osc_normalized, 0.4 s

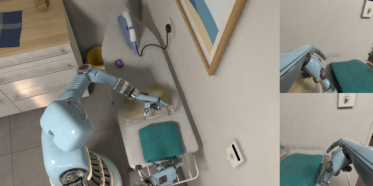R 491 -148 968, 5 64 -77, 100 -9 0, 73, tips 16 22 126, 16 155 127, 7 69 82, -9 63 72, -21 60 63. L 511 102 970, -6 -64 -77, -100 8 1, 72, tips 16 -23 126, 16 -155 127, 7 -69 82, -9 -63 72, -20 -61 62. Camera 289 -427 2337, 11 44 -89, 97 -26 -1

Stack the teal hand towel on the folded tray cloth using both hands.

[0.003, 0.010, -0.070, 0.000, 0.000, 0.000, -0.34, 0.000, 0.000, 0.000, 0.000, 0.000, 0.000, 0.000, 0.000, 0.000, 0.000, 0.000, 0.000, 0.000, 0.000, 0.000, 0.001, -0.009, -0.071, -0.006, -0.002, -0.002, -0.35, 0.000, 0.000, 0.000, 0.000, 0.000, 0.000, 0.000, 0.000, 0.000, 0.000, 0.000, 0.000, 0.000, 0.000, 0.000]
